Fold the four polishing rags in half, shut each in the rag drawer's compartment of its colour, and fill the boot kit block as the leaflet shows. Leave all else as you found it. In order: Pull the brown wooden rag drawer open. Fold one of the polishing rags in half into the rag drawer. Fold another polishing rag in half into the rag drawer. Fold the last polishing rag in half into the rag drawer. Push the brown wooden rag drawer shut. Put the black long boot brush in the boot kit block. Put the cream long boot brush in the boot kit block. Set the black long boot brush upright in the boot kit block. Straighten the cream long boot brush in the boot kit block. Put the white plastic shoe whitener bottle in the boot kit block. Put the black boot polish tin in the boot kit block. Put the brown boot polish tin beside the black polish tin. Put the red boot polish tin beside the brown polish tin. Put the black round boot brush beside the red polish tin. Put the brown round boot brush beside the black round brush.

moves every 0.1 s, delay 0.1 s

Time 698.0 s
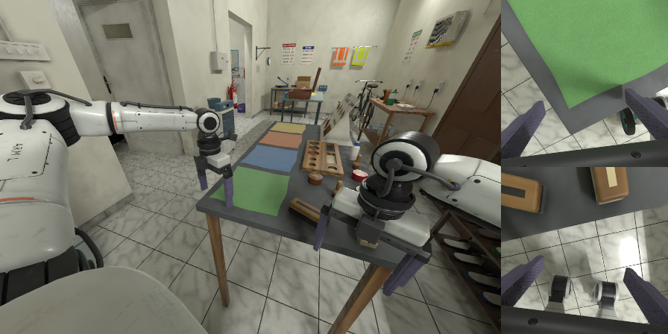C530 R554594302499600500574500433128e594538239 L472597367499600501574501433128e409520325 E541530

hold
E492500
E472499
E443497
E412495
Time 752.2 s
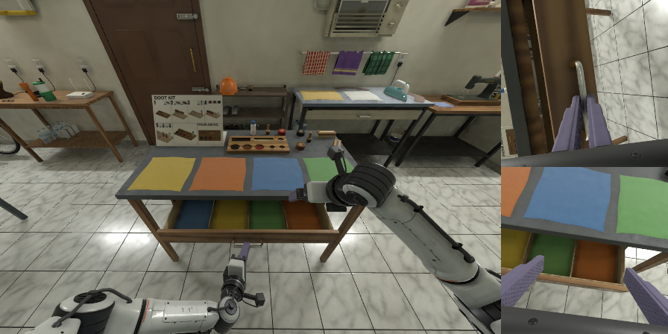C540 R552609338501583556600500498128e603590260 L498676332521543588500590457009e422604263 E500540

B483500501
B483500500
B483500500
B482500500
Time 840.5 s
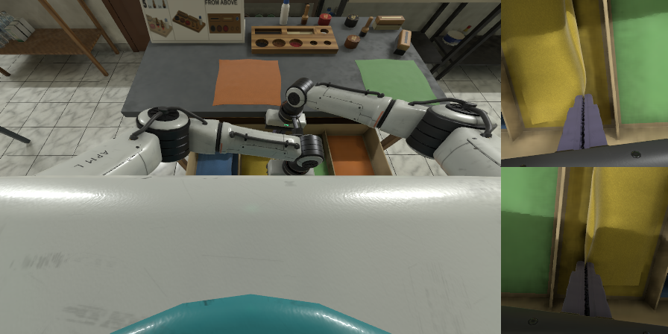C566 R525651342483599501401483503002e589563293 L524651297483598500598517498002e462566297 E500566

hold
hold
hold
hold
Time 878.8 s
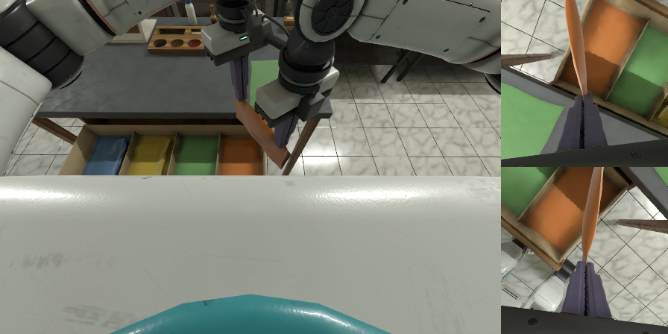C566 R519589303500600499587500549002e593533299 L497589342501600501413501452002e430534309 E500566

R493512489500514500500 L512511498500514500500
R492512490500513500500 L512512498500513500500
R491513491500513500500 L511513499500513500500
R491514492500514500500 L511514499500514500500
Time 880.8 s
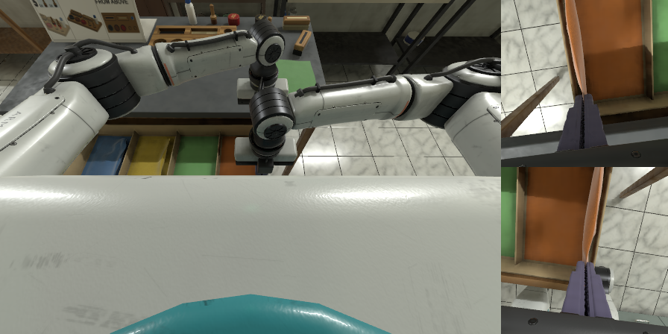C566 R509620295499600499600501497002e584549300 L510619340501600500400501503002e442547308 E500566

L500500500
hold
hold
R500501500 L500502500
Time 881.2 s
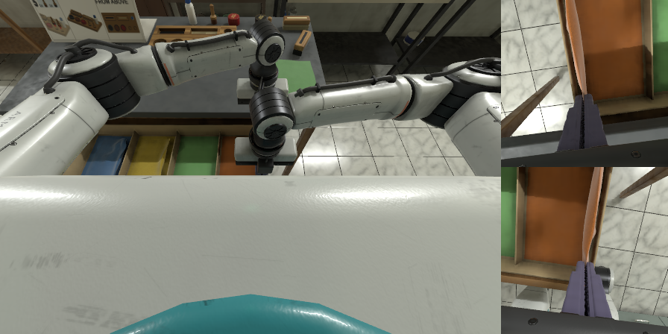C566 R509620295499600499600501497002e584549300 L509619340501600500400501503002e442547308 E500566

R499503500500500499500 L499503500
R498506500 L499505500
R497508500 L498507500
R496510499 L496509500
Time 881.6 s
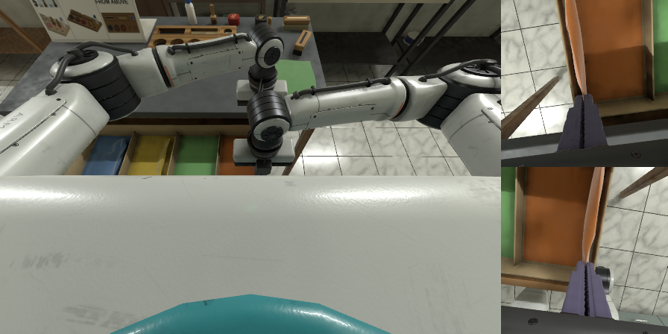C566 R508622295500600499600499497002e582551300 L509622340501600500400501503002e442549308 E500566

R494510499501500499500 L494511500500500499500
R492511500 L493512500500500498500
R490512500500500498500 L491512500500500498500
R489512500500500498500 L490511500500500498500
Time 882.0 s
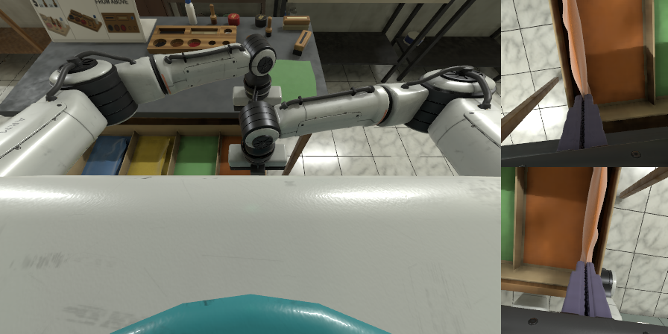C566 R504627295503600500600497497002e577553301 L506627340503600500400503503002e438552307 E500566

R488512500500500498500 L489511500500501498500
R488511500500500498500 L488511500500500498500
R488511500500500498500 L488511500500500497500
R489511500500501498500 L488511500500500497500
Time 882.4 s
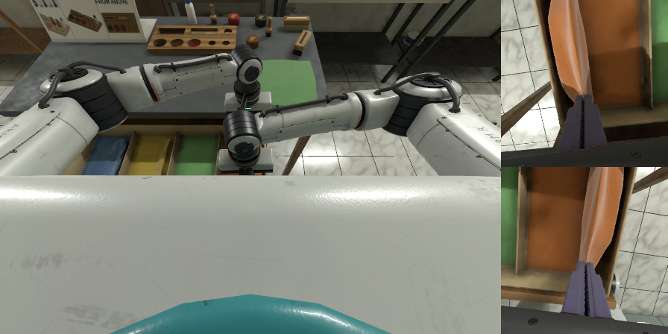C566 R499632295506600499600494497002e569556301 L501631340506600500400506503002e431554306 E500566

R489511500500501498500 L488511501500500497500
R488510501501500498500 L488510501500500498500
R488510500501500498500 L489510500500500498500
R488511500500500497500 L488511500500500498500
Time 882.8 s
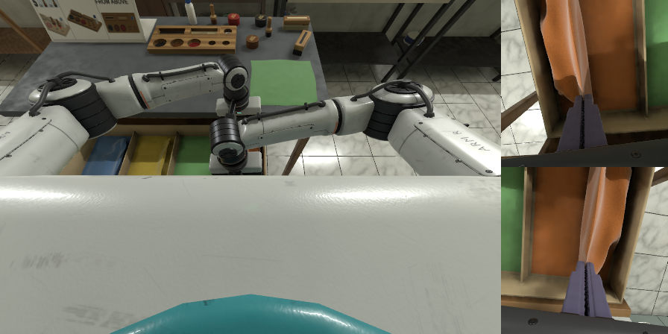C566 R494637295510600500599490497002e562559301 L495636341510599499401510503002e425557304 E500566

R488511500 L488511500500500497500
R488510500500500498500 L488511500500500497500
R488510500500500498500 L489511500500500497500
R488511500500500498500e481502498 L489510500500500498500
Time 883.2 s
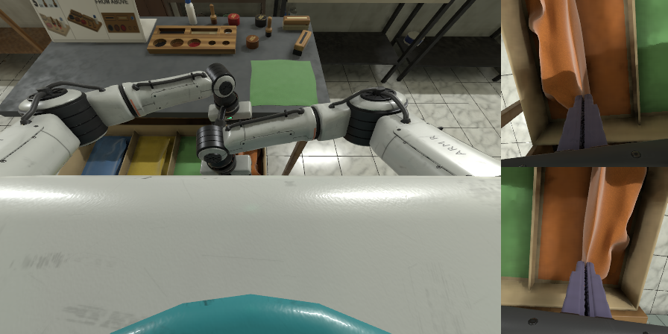C566 R489642295514599499599486497002e553561300 L490641341514599499401514503002e420560301 E500566

R489511500500500498500 L488510500500500498500e487502496
R488510500501500498500 L488511500500500497500
R489510500501500498500 L488510500500500497500
R490510500500500498500 L489510500500500498500
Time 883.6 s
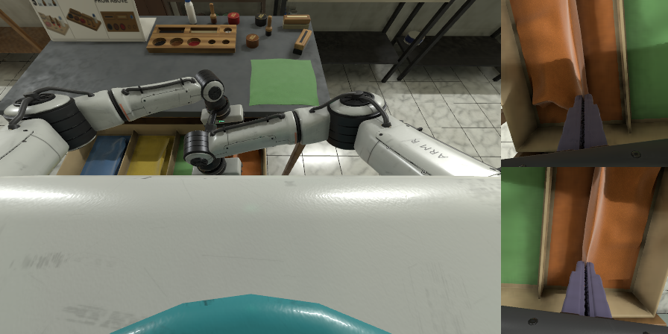C566 R484646295517598499598483497002e545562298 L485645341518598499402518503002e414561299 E500566

R491509500500500498500 L491509500500500498500
R492507500 L493508500
R494505500500500499500 L495505500500500499500
R496504500 L497503500
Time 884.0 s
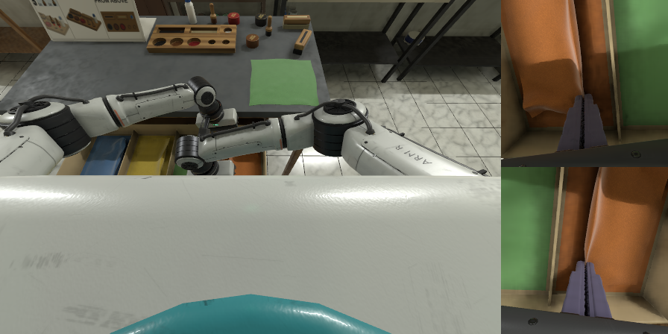C566 R480649296520598499598480497002e540564296 L482648341520598499402520503002e412562298 E500566

L497502500
R499501500
hold
hold
R500500500500500500514 L500500500500500499515
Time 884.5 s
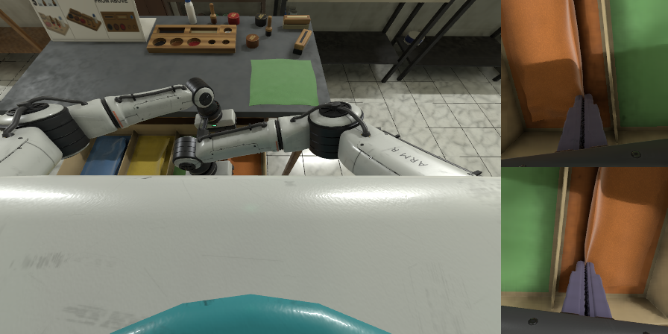C566 R480650296520598499598480497002e539564296 L481649341520598499402520503002e411562297 E500566

R500500500500500500513 L500500500500500499513
hold
hold
hold
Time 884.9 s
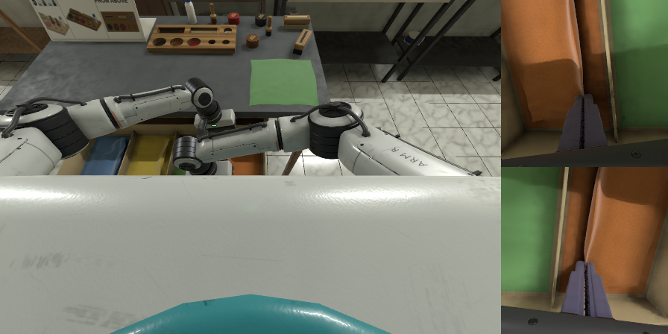C566 R480650296520598499598480497017e539564296 L481649341521598499402521503002e411563297 E500566

hold
hold
hold
hold
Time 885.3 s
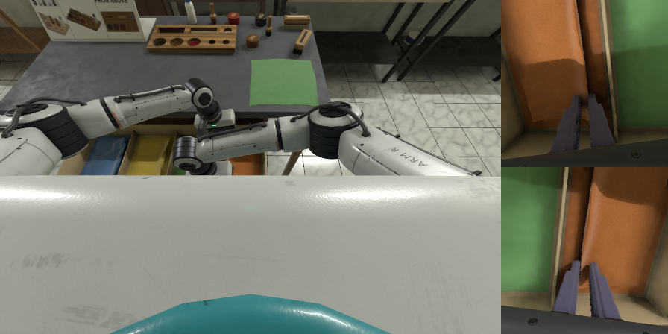C566 R480650296520598499598480497015e539564296 L481649341521598499402521503015e411563297 E500566

hold
R498498500 L499498500
R496495500500500500504 L497496500501500501500
R495489500500500501500 L495491500501500502504
R495485500500500502505 L495486500500500502505
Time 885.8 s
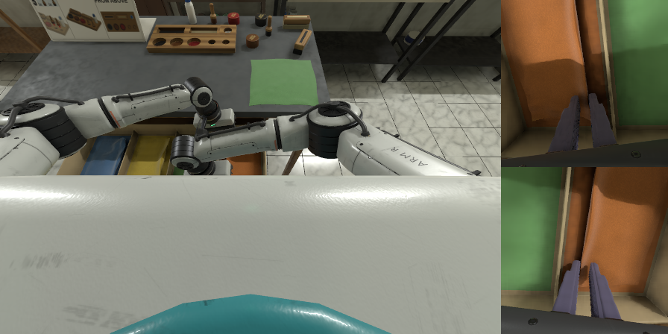C566 R478647296519598499598481497015e538563296 L480647341520598500402520503015e410561297 E500566

R497481500500499503500 L497481501500500503500
R501478500500499504505 L499478501500500505510
R506476500500499505500 L503477501500499505500
R510477500500498505505e523488510 L507478501499498505505
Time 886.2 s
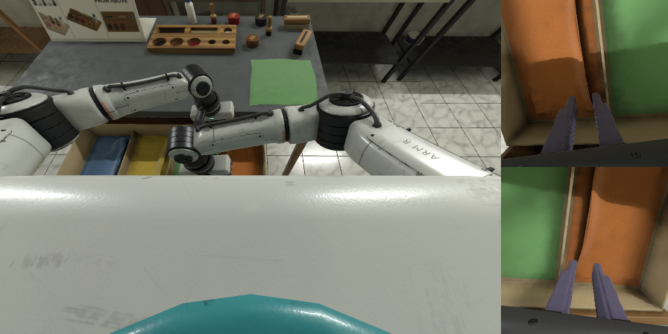C566 R479638296513599500599487498025e544559299 L479638341514599500401514502025e410557299 E500566

R512478499499497505500e524487509 L509478501499497505500
R514479499499497504505 L509479501500497505505
R515480499499497504500 L510479500500497505500
R515480499499497504503 L510479500500497504503
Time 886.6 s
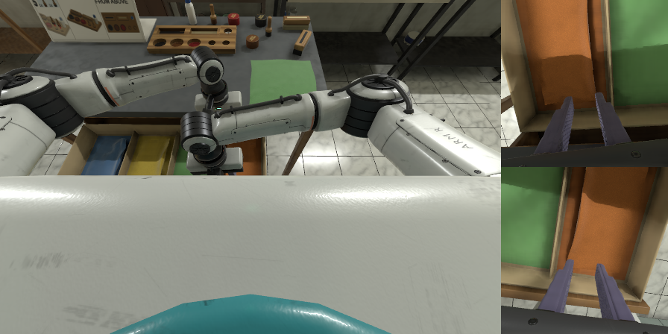C566 R484629295506600500600494503035e555555302 L483628342506600501400506498035e416552303 E500566

R513481499500497504500 L509482500499497504500
R511484499500498503500 L508485500499498503500
R508489500 L505489501500499502500
R505494500499499501500 L502493501500499502500
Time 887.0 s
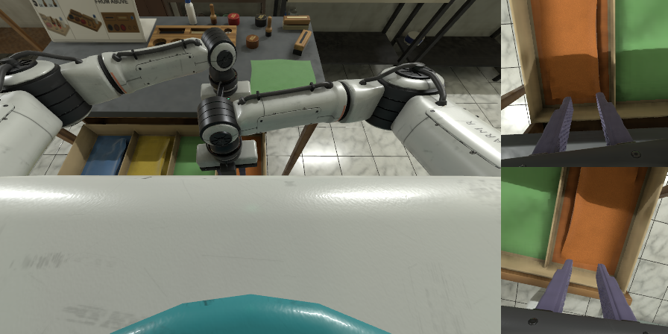C566 R489622295501600500600499506038e563552303 L487622342502600500400502495038e421549305 E500566

L501497500
R500499499500500500505 L501499500500500500505
R500500500
hold
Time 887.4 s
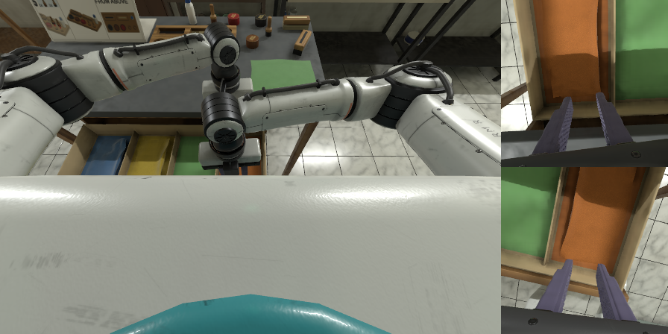C566 R490621294500600500600500507038e565552303 L487621342501600500400501494038e422548306 E500566

hold
R500500500500500500497 L500501500500500500496
hold
L500500500
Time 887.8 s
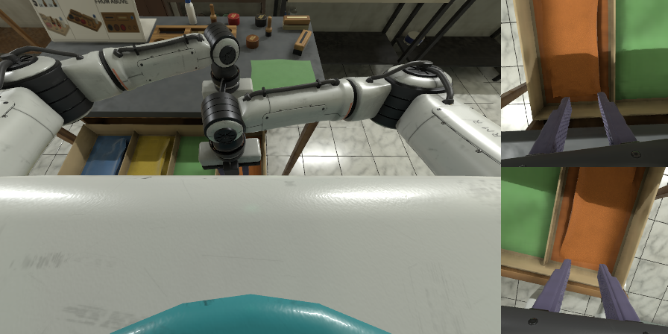C566 R490621295500600500600500507043e565552303 L487621342501600500400501494043e422548306 E500566

R500500500500500500507 L500500500500500500507
hold
hold
R501499500500499500500 L499499500500499500500
R502497501500497500504 L498497500500497500504
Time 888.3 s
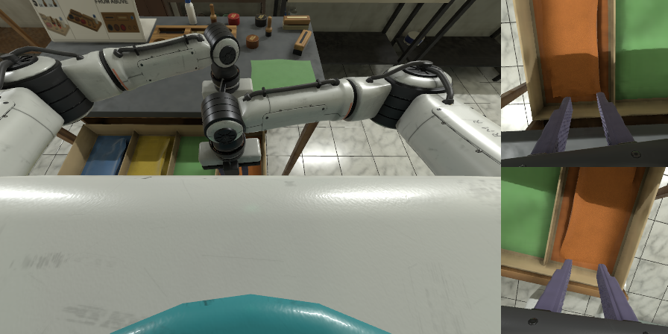C566 R490621295500600500600500507040e565552303 L487621342501600500400501494040e421548306 E500566

R504495502500495500500 L497494500500495500500
R506493502500494500503 L496493500500494500503
R509491504500491500500 L494490501500491500500
R511489505500489500503 L492488501500489500503
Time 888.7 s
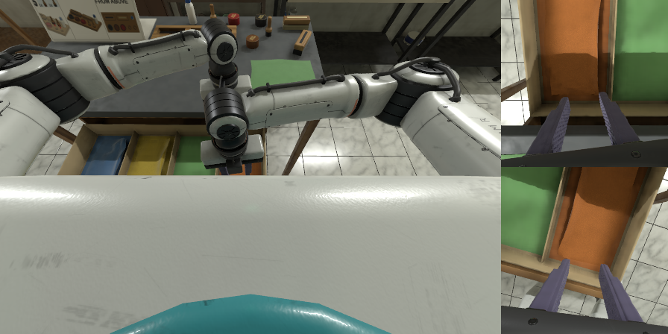C566 R492618295500600500599500515047e568550303 L485618342501600500401501485047e420547305 E500566

R513487507500487500500 L492486501500487500500
R513486508500486499500 L492485501500486500500e494491500
R514485510499486499500 L492485501500485500500e494490500
R515485511499485500500 L493485501500485500500
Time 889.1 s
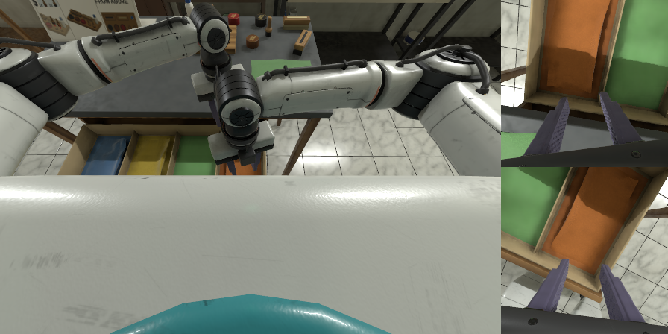C566 R498613298500600500594500535050e573545304 L482612342501600501406501465050e416544305 E500566

R516484513500485500500 L494484502499486500500
R515484514500485500504 L494484502499486500505
R515485516500485500500 L495486502500485500500
R515487517500486500500 L496487502500485500500
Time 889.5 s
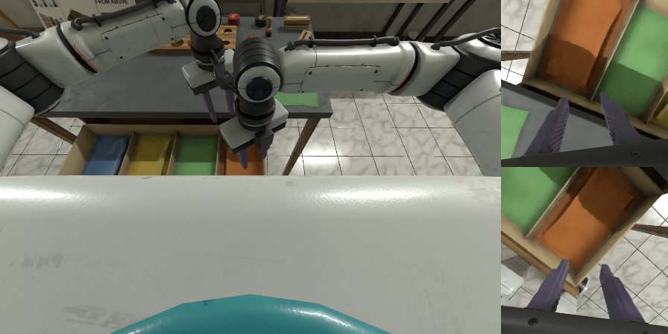C566 R505606304500600499583501556050e581541303 L479605343501600501416501445052e415541305 E500566

R516488518500486499500 L497488502500485500496
R515490519500485499500 L497490503500485501500
R514493520500485500500 L498493503500485500500
R515495521500485500500 L500494503500486500507
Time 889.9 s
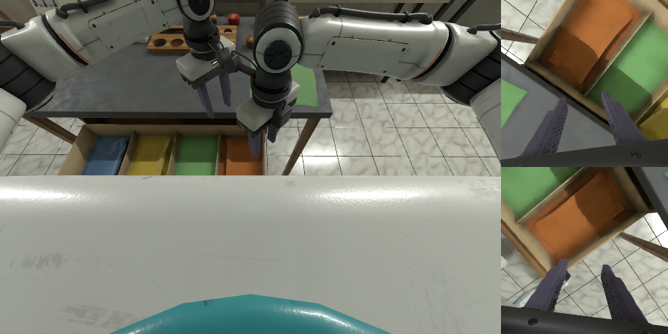C566 R512601312500600499568500573054e586538301 L478600344500600501431501427054e414540305 E500566

R515496523500485500503 L501496503500486500500
R515498524501486500500 L502498504500485500500
R515499525501486500500 L502499504500485500500
R514499526500485500494 L503499504500485500500
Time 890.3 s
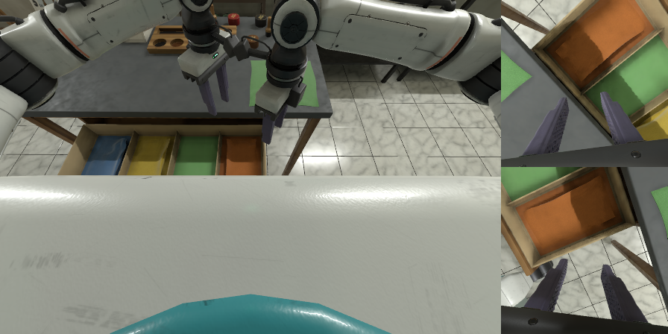C566 R519599322500600499551500586057e591537299 L479599346500600501450501414052e416540306 E500566

R513499527500485500500 L504500504500485500500
R513499527501485499500e501494500 L505500504500486500500e507497503
R513499528501485500504 L507500504500486500500e507496503
R513499529501485500500 L507500506500485500500
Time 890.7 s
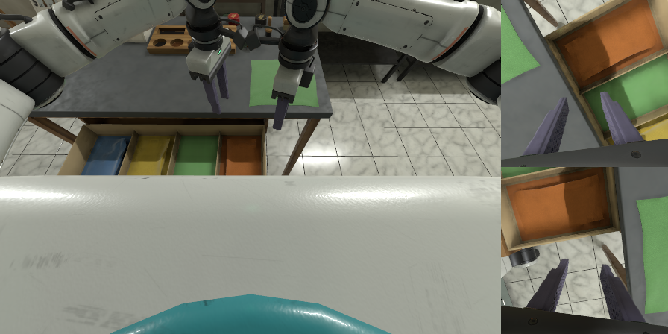C566 R525598334501600499529501596051e591535299 L481598347500600501470501405052e419538307 E500566

R514500531500485500500 L509500507500485500500
R514500532500486500500 L511499509500486500500
R515501534501487500500 L512500512500487500500
R515500535501488500500e490495504 L514500515501489500500
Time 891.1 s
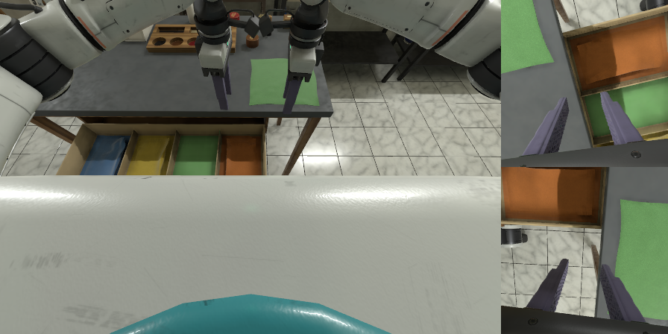C566 R532598348500600499508501600051e589534301 L485597351500600500492500400052e426538308 E500566

R515500532501491500500 L514499517501491500500
R514500529501493499500 L513500518500493500500
R512501524501496499500 L512500517500496500500
R510500519501498500500 L510500515501498500500
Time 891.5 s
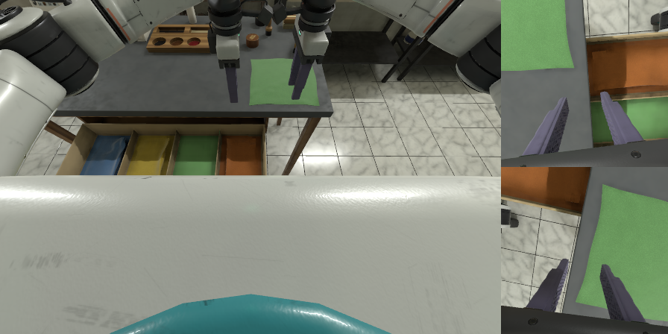C566 R539598361501600499495501600051e583533303 L491597358500600500505500400052e437536309 E500566

R507500513 L508500511
R504500508501499500500 L505500508
R502500504 L502500505
hold
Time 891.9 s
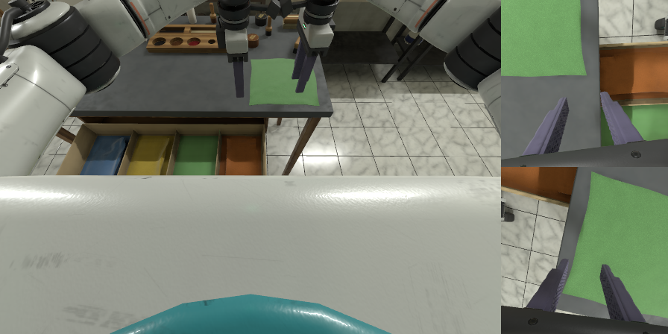C566 R542598366501600499493501600051e581533303 L494597363500600501507501400052e442536309 E500566

hold
hold
B501500499
B505500488
B513500471
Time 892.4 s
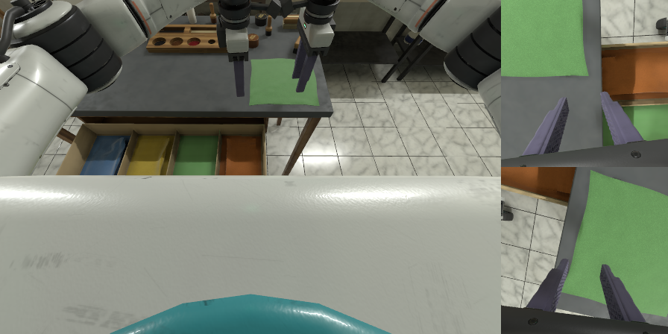C566 R542598366501600500493500600051e582533303 L494597363500600501507501400052e443536311 E500566

R502501500 L502501500 B520499456
B523499450
B521499455
B514500470
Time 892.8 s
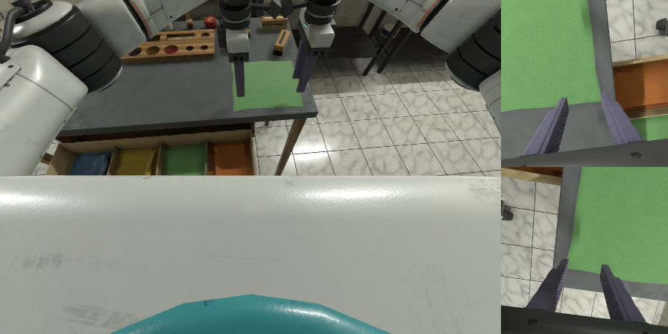C566 R542598366501600500493500600051e583533302 L495598363500600501506501400052e443536311 E500566

B507500491
R498499500 L498499499 B511500510
R498499500 L498499500 B523500523
B530501528
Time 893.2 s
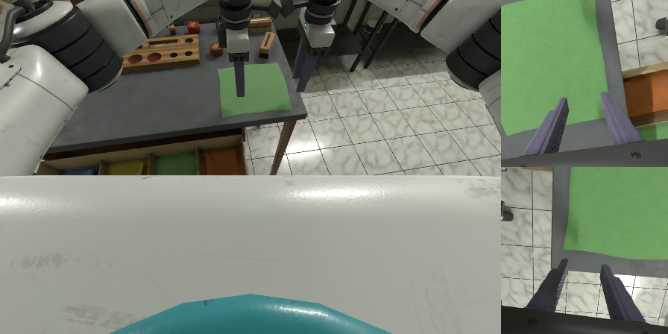C565 R542597367500600500493500600051e581533307 L494597363499600502506502400052e441536311 E500566

R500502502 B526500522
B512500510
hold
hold
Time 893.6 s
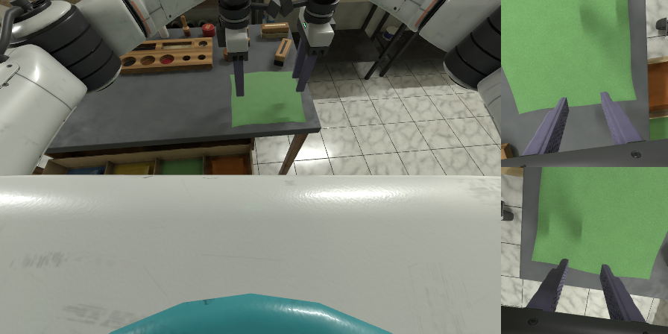C566 R542598366501600499493501600051e581532302 L494598363500600501506501400052e442536309 E500566

hold
hold
hold
R500500500 L500500500
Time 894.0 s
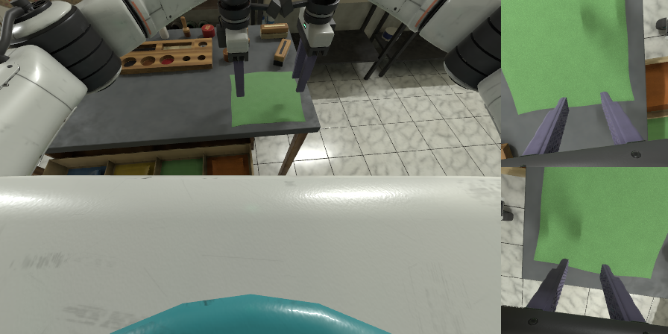C566 R542598366501600500493500600051e581533303 L494597363500600501506501400052e442536309 E500566

R500503502 L500503502
R499507504 L500507504
R498512506 L499512507
R498515507 L499515509
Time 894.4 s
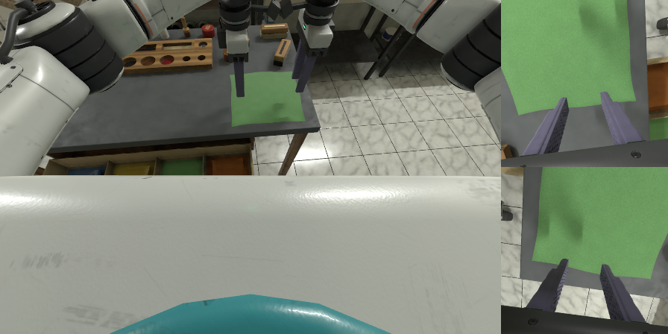C566 R541600368501600500493500600051e579534304 L494599364500600501507501400052e444537309 E500566

R498517508 L500517510
R497518508 L500518510500499500500
R498519507 L500518509
R499518505 L500517506
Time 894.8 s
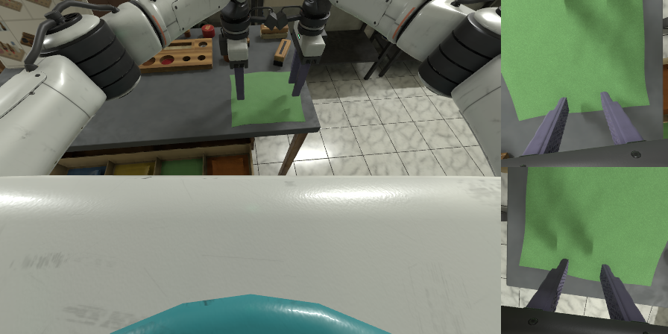C566 R540608371501600499493501600051e574538305 L494607368500600501507501400052e450539308 E500566

R499514502 L500514503
R499509501 L500509501
R500505500 L500504501
hold
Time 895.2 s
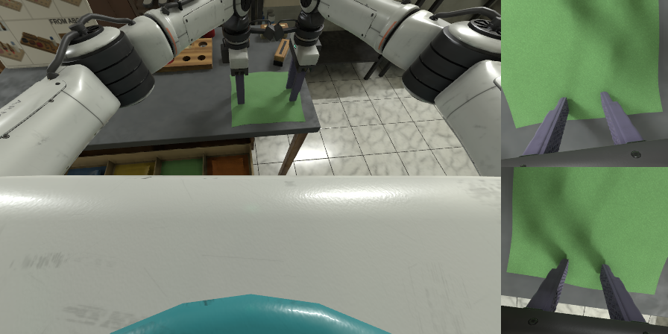C566 R540613372501600499493501600051e572540305 L494612369500600501507501400052e452541308 E500566

hold
hold
hold
R500501500 L500502500
R500502500 L500503500
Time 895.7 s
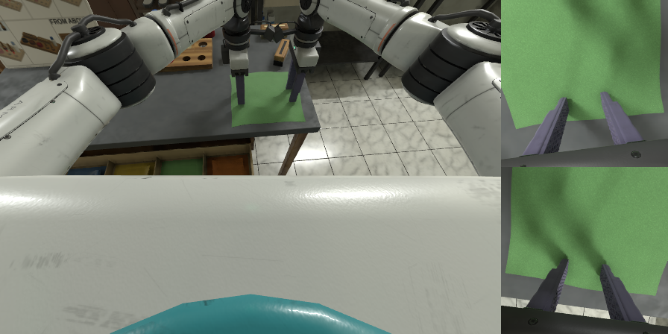C566 R540613372501600500493500600051e573540305 L494612370500600501507501400052e452541308 E500566

R500503500 L500504500
R500504500 L500503500
L500504500
R500504500
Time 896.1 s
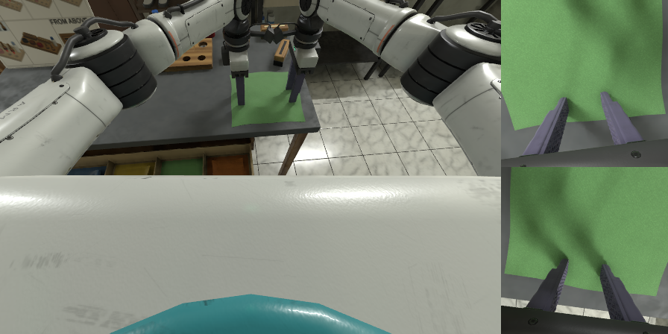C566 R540614372501600500493500600051e572541305 L494613370500600501507501400052e452542308 E500566

hold
hold
R500504500500500500493 L500504500500500500492
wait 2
R500504500500500501504
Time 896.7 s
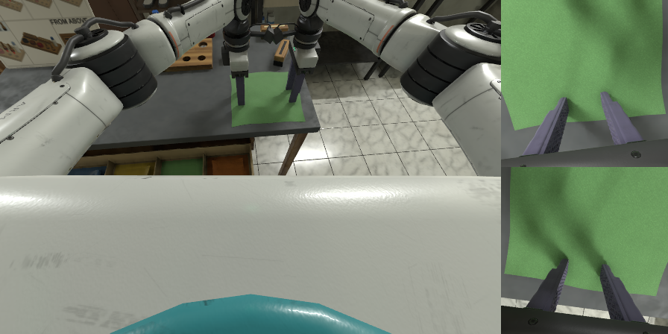C566 R540614372501600500493500600045e572541305 L494613370500600501507501400047e452542308 E500566

hold
R500505501500500500500
R500504501500500500493 L500504501500500500493
hold
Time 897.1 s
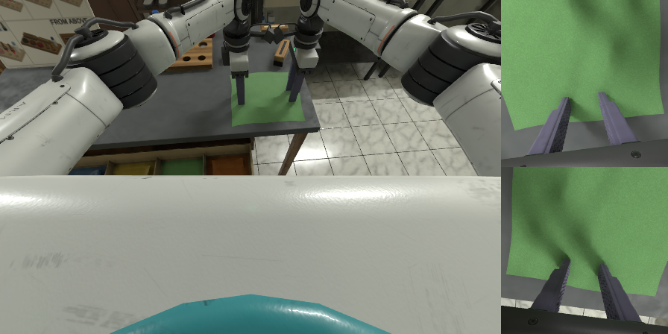C566 R540614372501600500493500600045e573541305 L495613370500600501507501400038e452542308 E500566

hold
hold
hold
hold
R500505501500500500493 L499504501500500500493
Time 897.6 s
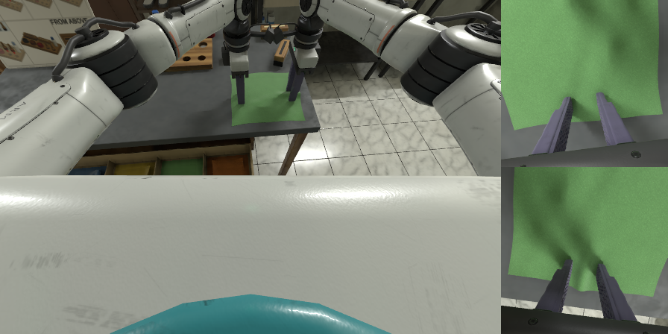C566 R540614372500600500493500600039e573541305 L495613370500600501507501400038e452542308 E500566

hold
R500504501
L500504501500500500504
hold
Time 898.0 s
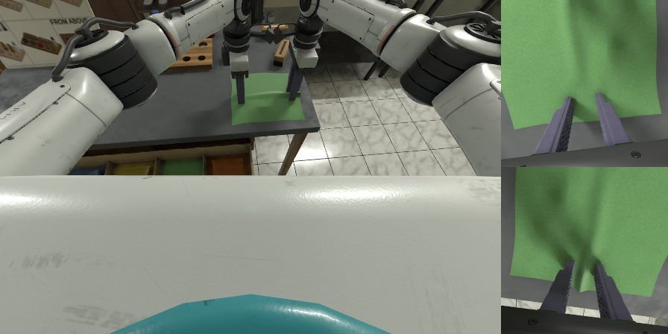C566 R540614372501600500493500600033e572541305 L494613370500600501507501400032e452542308 E500566

hold
R500504501500500500493 L499504501500500500492
hold
R500504501500500500493
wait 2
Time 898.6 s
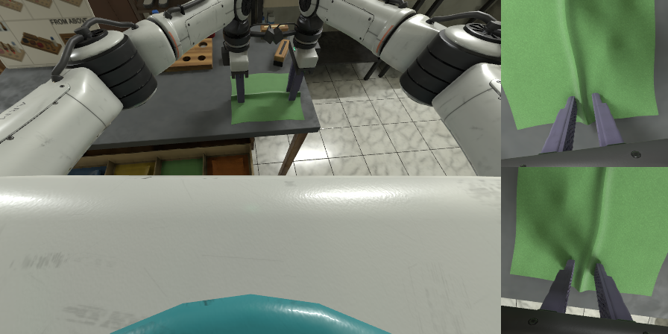C566 R540614372501600500493500600027e572541305 L494613370500600501507501400025e452542308 E500566

hold
R500504501500500500492 L499504501500500500493
hold
hold
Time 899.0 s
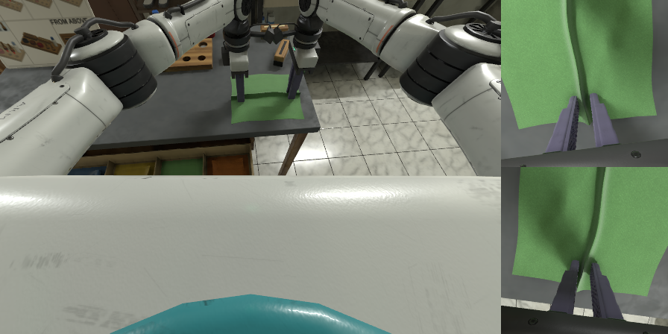C566 R540614372501600500493500600019e572541305 L494613370500600501507501400019e452542308 E500566

hold
R500505500500500501493 L499504501500500500493
hold
R501504500
hold
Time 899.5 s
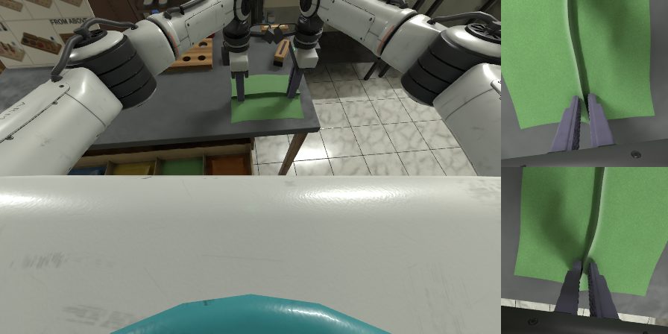C566 R540614372500600500493500600013e573541305 L494613370500600501507501400013e452542308 E500566

R501504501500500500496 L499505501500499500495
L499504501
R500505500499500500497
hold
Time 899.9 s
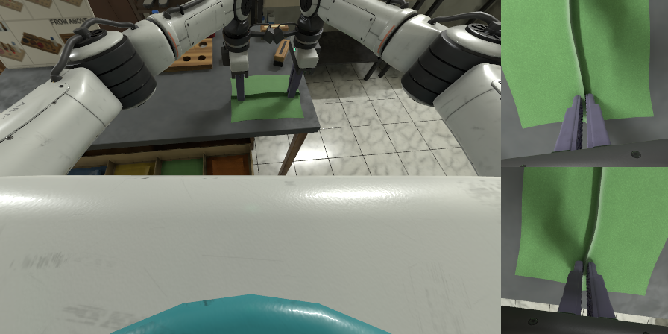C566 R540614372500600500493500600003e573541305 L495613370500600501508501400007e452542308 E500566

R500504500 L500504501500500500495
R500504500500500500500
hold
hold
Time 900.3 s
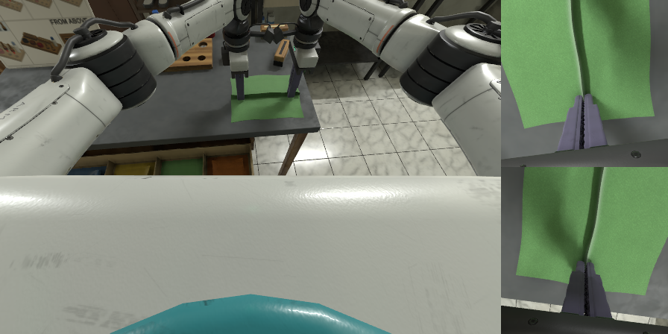C566 R540614372500600500493500600003e573541305 L494613370500600502508502400002e452542308 E500566

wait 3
R500505500
hold
R500504500
L500505500499500500500
hold
L500504500
